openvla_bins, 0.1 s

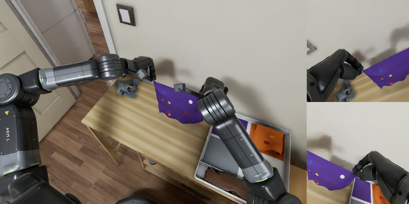R 184 -24 628, -1 30 95, 45 -85 27, 0, tips 14 40 125, 23 49 125, 7 51 126, -10 43 56, -22 42 51. L -5 -102 697, 35 45 82, -46 85 -27, 0, tips 12 -40 125, 24 -48 125, 6 -48 125, -10 -43 56, -22 -42 51. Base. Camera 1613, -5 -58 -81

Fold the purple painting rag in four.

134 122 134 130 129 127 0 128 128 128 128 128 128 128 128 128 128 128 128 128 128 128 133 122 135 129 129 127 0 128 128 128 128 128 128 128 128 128 128 128 128 128 128 128 128 128 128
